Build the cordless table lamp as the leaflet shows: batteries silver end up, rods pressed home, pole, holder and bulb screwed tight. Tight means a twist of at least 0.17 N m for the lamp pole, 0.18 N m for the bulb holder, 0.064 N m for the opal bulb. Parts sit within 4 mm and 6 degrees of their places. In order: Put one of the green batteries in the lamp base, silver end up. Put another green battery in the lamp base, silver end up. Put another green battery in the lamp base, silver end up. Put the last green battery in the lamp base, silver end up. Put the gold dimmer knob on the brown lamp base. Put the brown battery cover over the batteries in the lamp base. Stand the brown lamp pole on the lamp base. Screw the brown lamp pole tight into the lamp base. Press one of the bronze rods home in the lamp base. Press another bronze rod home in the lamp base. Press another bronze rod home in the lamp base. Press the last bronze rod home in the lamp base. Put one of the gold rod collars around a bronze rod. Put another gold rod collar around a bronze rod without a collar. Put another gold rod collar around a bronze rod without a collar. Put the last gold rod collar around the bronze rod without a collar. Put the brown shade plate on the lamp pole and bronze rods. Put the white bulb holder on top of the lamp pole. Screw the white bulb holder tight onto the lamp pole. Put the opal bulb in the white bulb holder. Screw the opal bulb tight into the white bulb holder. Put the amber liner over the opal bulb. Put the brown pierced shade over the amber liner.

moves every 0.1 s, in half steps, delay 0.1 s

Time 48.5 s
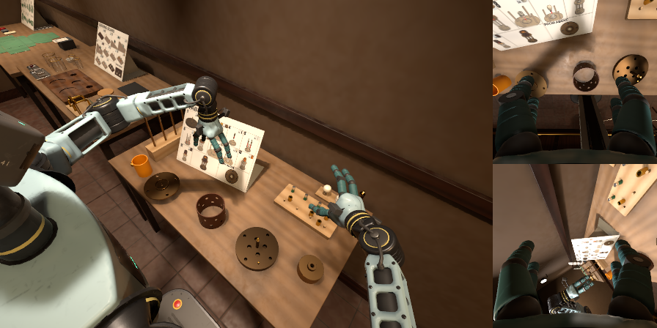C547 R561631345486541590467584457112t519434631i519566631m481566631r481434631e539600225 L472639398499600499575500434112t519566631i519434631m481434631r481566631e399602393

hold
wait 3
R496498499
R494496499
hold
hold
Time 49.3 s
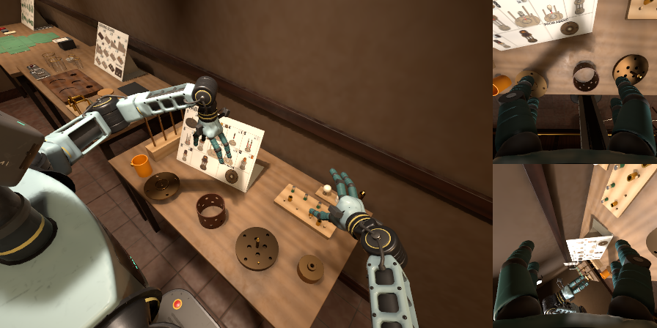C547 R561631344485543589468583455112t519434631i519566631m481566631r481434631e539600225 L472639399499600499575500434112t519566631i519434631m481434631r481566631e399602393

hold
hold
B505498503
B514494510
B525489518
B535484524
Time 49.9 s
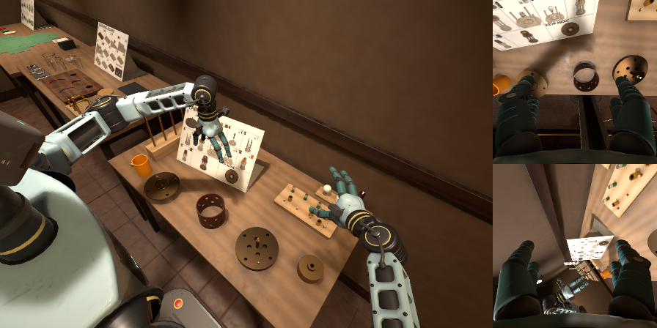C547 R562630348483542589469583454112t519434631i519566631m481566631r481434631e546600232 L472638401500600499576500435112t519566631i519434631m481434631r481566631e401602395

B543481529
B548479532
B550479534
B550479534
B547480532
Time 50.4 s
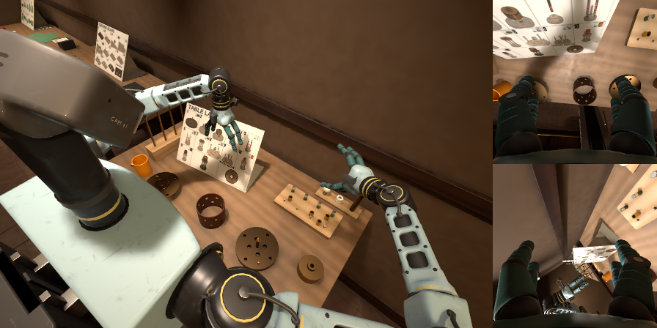C547 R578631376473543586474583451112t519434631i519566631m481566631r481434631e574600259 L482639419499600499583500444112t519566631i519434631m481434631r481566631e411602405

B541482528
B533486523
B523490516
B512495509
hold
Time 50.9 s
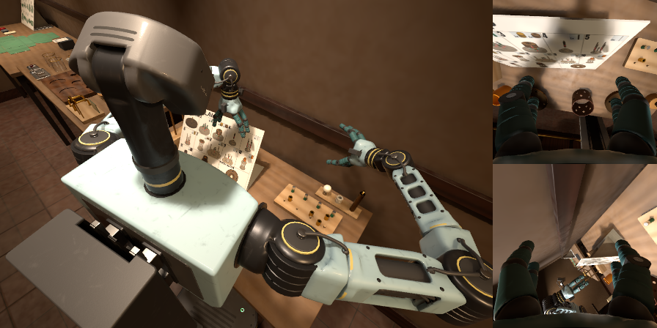C547 R586631399466543584478583449112t519434631i519566631m481566631r481434631e590600277 L487639433499600499587500451112t519566631i519434631m481434631r481566631e416602411

hold
hold
hold
hold
hold
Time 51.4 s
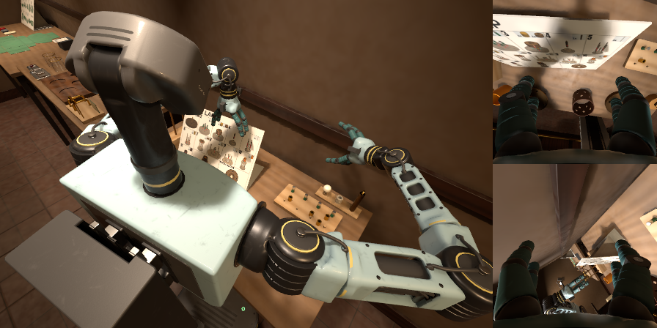C547 R585631399466543584478583449112t519434631i519566631m481566631r481434631e590600278 L486639432499600499587500451112t519566631i519434631m481434631r481566631e416602411

hold
hold
hold
hold
hold
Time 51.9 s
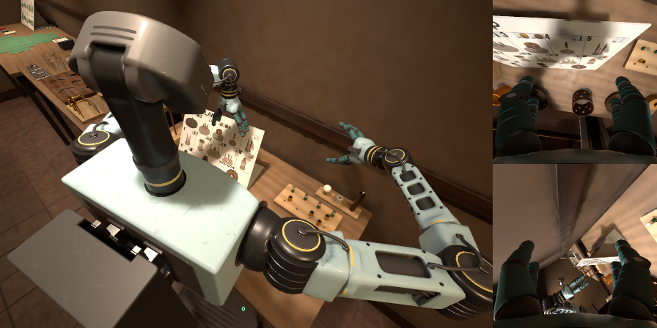C547 R585631398466543584478583449112t519434631i519566631m481566631r481434631e590600278 L486639432499600499587500451112t519566631i519434631m481434631r481566631e416602411

R492516500490506498500t500507500i500493500m500493500r500507500
R484534498481514495500t500512500i500488500m500488500r500512500
R476562498465526491500t500511500i500489500m500489500r500511500
R471582501453534490500t500511500i500489500m500489500r500511500
R467594502445540488500t500511500i500489500m500489500r500511500
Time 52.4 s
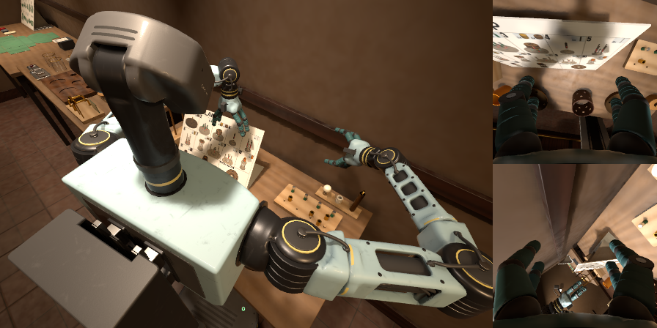C547 R583639399475555580475576440092t519446631i519555631m481555631r481445631e590598280 L487639432499600499587500451112t519566631i519434631m481434631r481566631e416602411

R467600502442544485500t500511500i500489500m500489500r500511500
R467602500442546483500t500511500i500489500m500489500r500511500
R467604500442546485500t500511500i500489500m500489500r500511500
R467604500441546489500t500511500i500489500m500489500r500511500
R467606500438544492500t500512500i500489500m500489500r500511500e467512630
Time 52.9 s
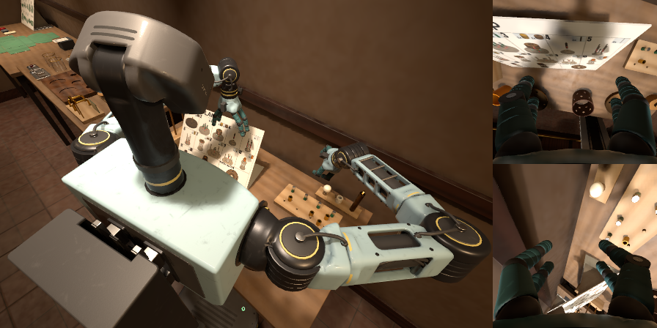C547 R577659399499582557461552424062t519462631i519540632m481540632r481460632e590597294 L487639433499600499587500451112t519566631i519434631m481434631r481566631e416602411

R467606502437544496500t500512500i500488500m500488500r500512500
R466606504438544499500t500506499i500487499m500488499r500512499
R464604503440542499500t500506499i500494499m500494499r500506499
R465598501442540500500i500494500m500494500r500506500
R471580501452534500500t500505499i500492498m500492498r500508498
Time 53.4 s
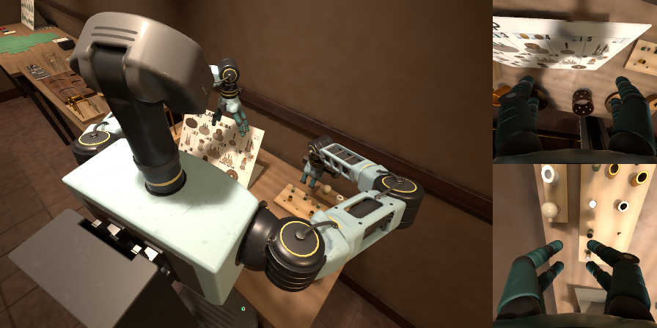C547 R570685400513599509434515426031t519477631i519524631m481524631r481475631e577605327 L486639433499600499587500451112t519566631i519434631m481434631r481566631e416602411

R475560500465526499500t500501500i500497500m500497500r500503500
R484538498480516499500t500506498i500491497m500491497r500509497
R491520496490508499500t500499501i500502501m500501501r500499501
hold
hold
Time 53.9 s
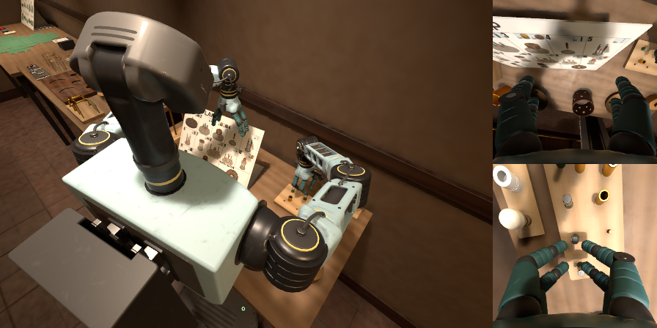C547 R567695400512598486423500436019t519482630i519517630m481517630r481483630e566611336 L486639433499600499587500451112t519566631i519434631m481434631r481566631e416602411

R500500498500500500500
hold
Rm500501500
hold
R500506498
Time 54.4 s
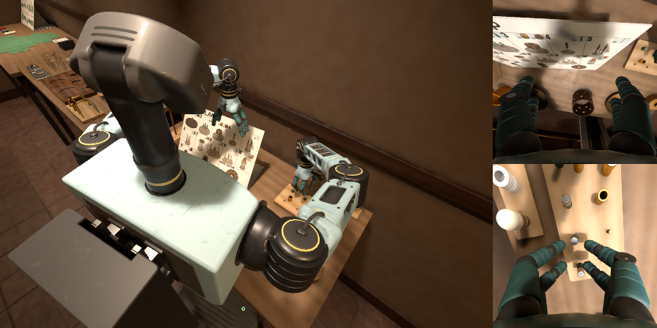C547 R567696400512598485423500436026t519479631i519521631m481521631r481480631e566612337 L486639433499600499587500451112t519566631i519434631m481434631r481566631e416602411

R500520498
R500534498
R499540498
R499536496
R499524498
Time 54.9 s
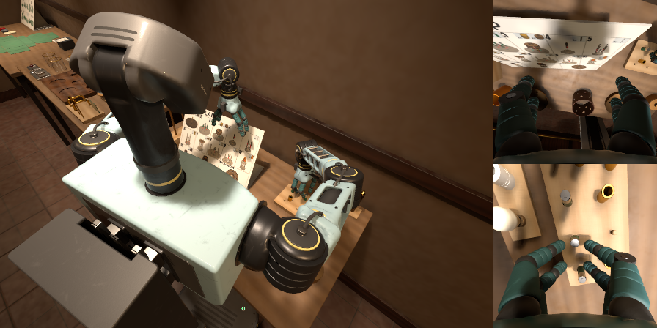C547 R567701400512598485423499436026t519479631i519521631m481521631r481480631e563614338 L486639433499600499587500451112t519566631i519434631m481434631r481566631e416602411

hold
hold
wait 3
R501498496
hold
hold
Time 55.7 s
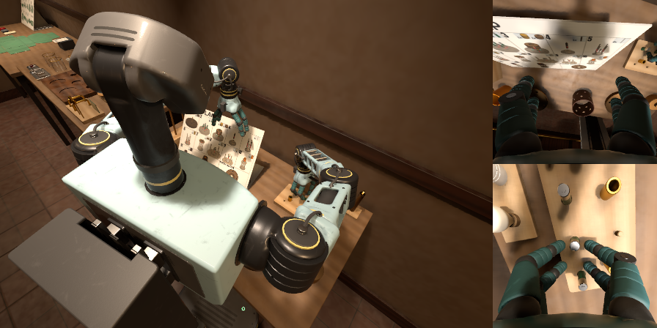C547 R567704400512598485423500436026t519479631i519521631m481521631r481480631e562616338 L486639433499600499587500451112t519566631i519434631m481434631r481566631e416602411

R501498496
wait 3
Rt500505500i500495500m500495500r500505500
hold
Rt500505500i500494500m500495500r500505500
Rt500505500i500494500m500495500r500505500
